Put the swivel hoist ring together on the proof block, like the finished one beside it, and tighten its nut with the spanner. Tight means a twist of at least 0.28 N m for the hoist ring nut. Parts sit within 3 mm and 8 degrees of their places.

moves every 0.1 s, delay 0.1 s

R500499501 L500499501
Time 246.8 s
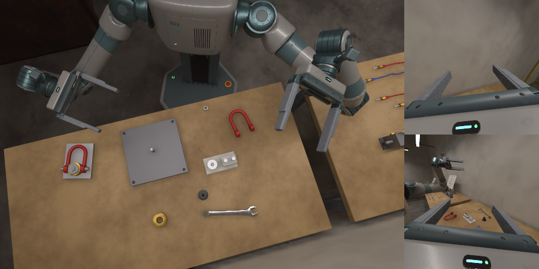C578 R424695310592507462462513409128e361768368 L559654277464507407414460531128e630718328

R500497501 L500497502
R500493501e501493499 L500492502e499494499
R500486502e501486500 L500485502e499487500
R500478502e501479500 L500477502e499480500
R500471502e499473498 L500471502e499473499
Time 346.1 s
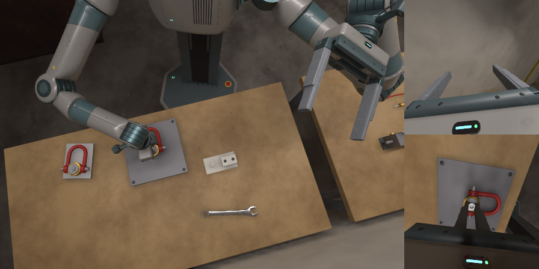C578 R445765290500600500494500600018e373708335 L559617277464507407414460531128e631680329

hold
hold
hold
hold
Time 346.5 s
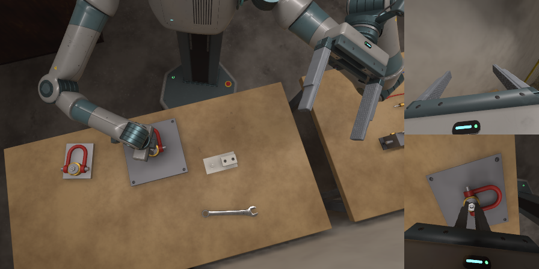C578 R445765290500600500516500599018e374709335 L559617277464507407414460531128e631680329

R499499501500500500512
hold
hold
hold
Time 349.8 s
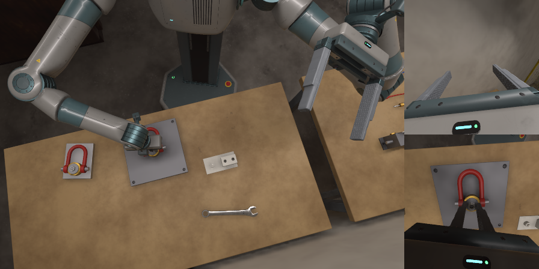C578 R445765290500600500598500522030e370680327 L559617277464507407414460531128e631680329

hold
hold
hold
R499499501500500500470
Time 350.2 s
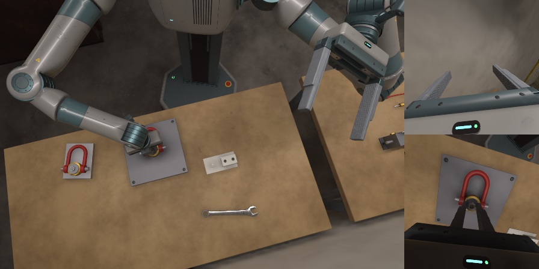C578 R445765290500600500594500535030e370680327 L559617277464507407414460531128e631680329

hold
hold
hold
R499499501500504500500e502497498
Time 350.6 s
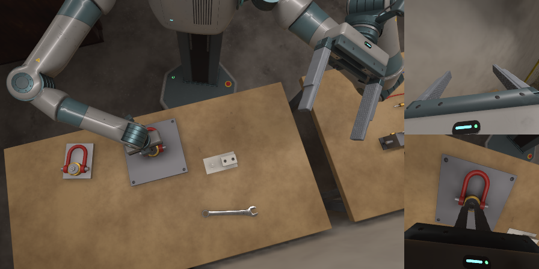C578 R445765290500600500594500535018e370680327 L559617277464507407414460531128e631680329

R499499501500522500500
R499499501500544500500
R499499501500560500500
R499499501500566500500
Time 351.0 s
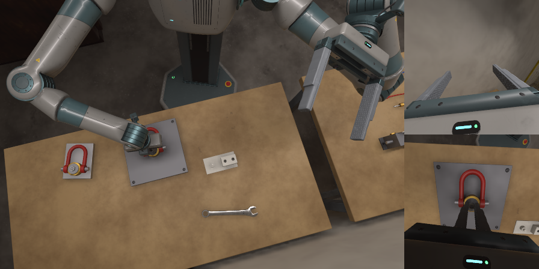C578 R445765290500600500600500496018e370681327 L559617277464507407414460531128e631680329

R499499501500568500500
R499499501500568500500
R499499501500569500500
R499499501500569500500
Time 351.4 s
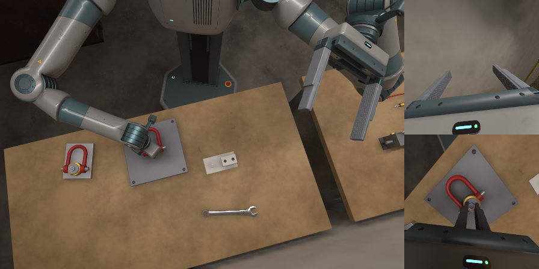C578 R445765290500600500567500426018e370685328 L559617277464507407414460531128e631680329

R499499501500569500500e501509502
R499499501500569500500
R499499501500569500500
R499499501500569500500
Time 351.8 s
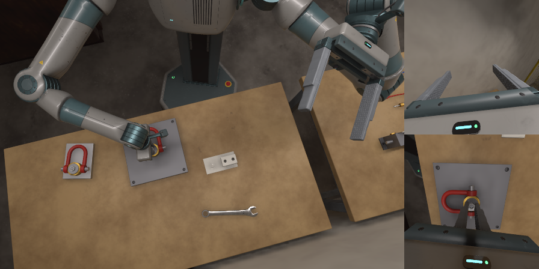C578 R446765290500600500482500402018e370688329 L559617277464507407414460531128e631680329

R499499501500569500500
R499499501500569500500
R499499501500569500500
R499499501500568500500
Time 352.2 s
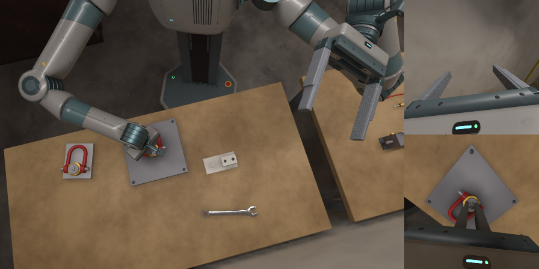C578 R445765290500600500423500437018e370693330 L559617277464507407414460531128e631680329

R499499501500568500500e503512502
R499499501500569501500
R499499501500569501500
R499499501500569500500
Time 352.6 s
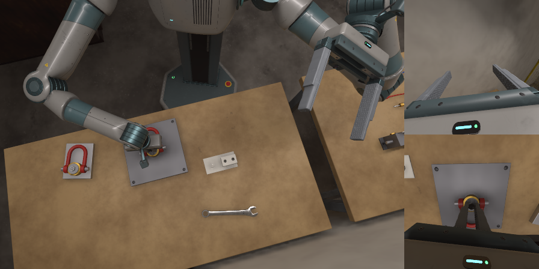C578 R445765290500600500401500512018e371698331 L559617277464507407414460531128e631680329

R499499501500569500500
R499499501500569500500
R499499501500569500500
R499499501500569500500e506514503
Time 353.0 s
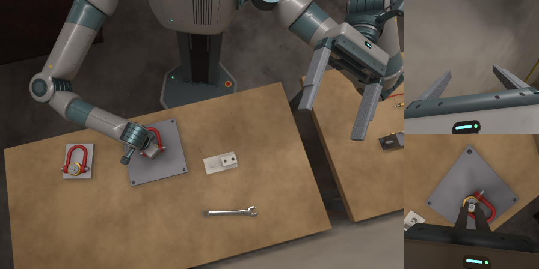C578 R445766290500600500440500580018e372703333 L559617277464507407414460531128e631680329

R499499501500569500500
R499499501500565500500
R499499501500546500500
R499499501500525500500
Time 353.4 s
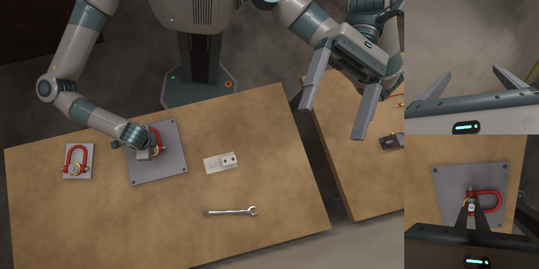C578 R445766290500600500509500600018e373708335 L559617277464507407414460531128e631680329

hold
hold
hold
hold
R499499501500500500512
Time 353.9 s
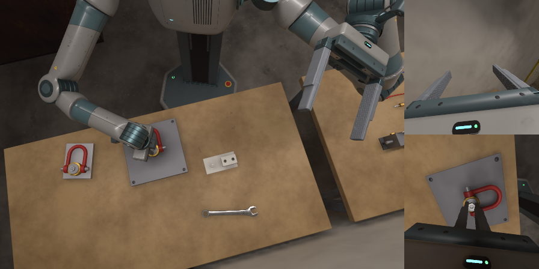C578 R445766290500600500517500599018e374709335 L559617277464507407414460531128e631680329

hold
hold
hold
R500499501500488500500
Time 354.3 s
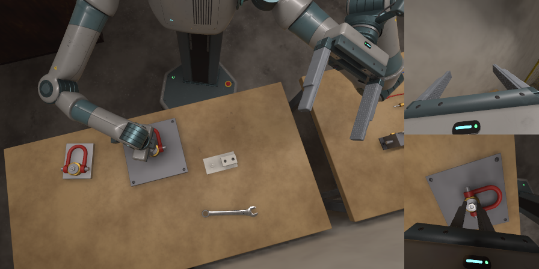C578 R445766290500600500517500599030e374709335 L559617277464507407414460531128e631680329

R500499501500466500500
R500499501500447500500
R499500502500436500500
R499499501500433500500
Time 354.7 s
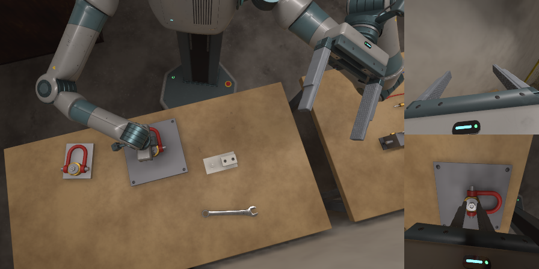C578 R445766290500600500468500595030e373705334 L559617277464507407414460531128e631680329

R499499501500432500500
R499499501500431500500
R499499501500431500500e497482494
R499499501500431500500
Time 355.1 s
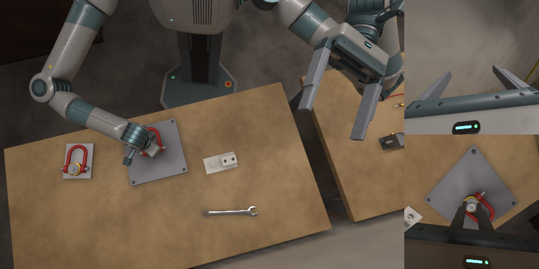C578 R445766290499600500409500542030e372700332 L559617277464507407414460531128e631680329

R500499502500431499500
R500499501500431499500
R499499501500431500500
R499499501500432500500
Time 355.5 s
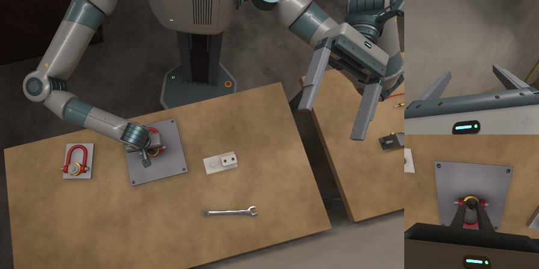C578 R446766290500600500407500464030e371695330 L559617277464507407414460531128e631680329

R499499502500432500500
R499499501500432500500
R499499501500431500500
R499499501500431500500e499485496
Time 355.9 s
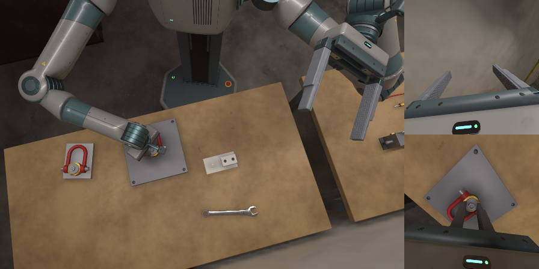C578 R445766290500600499461499408030e370691329 L559617277464507407414460531128e631680329

R499499501501431500500
R499499501501431500500
R500499501501431500500
R500499502500431499500
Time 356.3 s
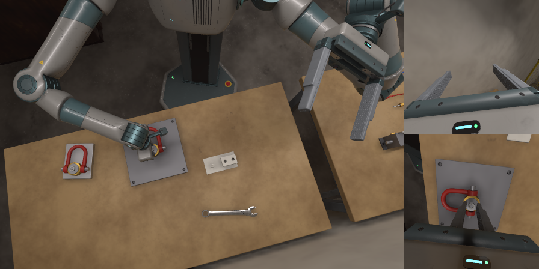C578 R445766290500600500540500408030e370686328 L559617277464507407414460531128e631680329

R499499501500431499500
R499499501500432500500
R499499501500432500500
R500499501500431500500e502488496
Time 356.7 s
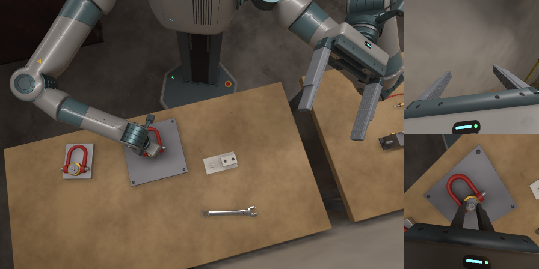C578 R445766290500600500594500465030e370683327 L559617277464507407414460531128e631680329

R499499501500431500500
R499499501500443500500
R499499501500465500500
R499499502500484500500
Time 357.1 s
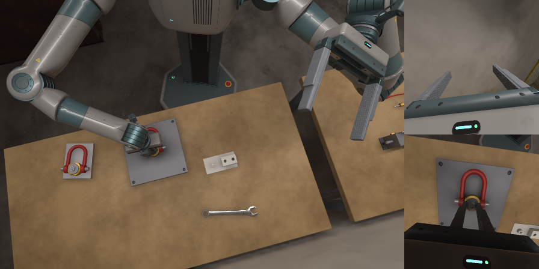C578 R445766290500600500595500531030e371679326 L559617277464507407414460531128e631680329

hold
hold
hold
R499499501500500500470
hold
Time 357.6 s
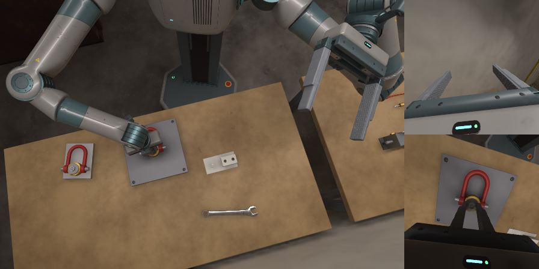C578 R445765290500600500594500535030e371679326 L559617277464507407414460531128e631680329

hold
hold
R499500501500513500500
R499500501500534500500
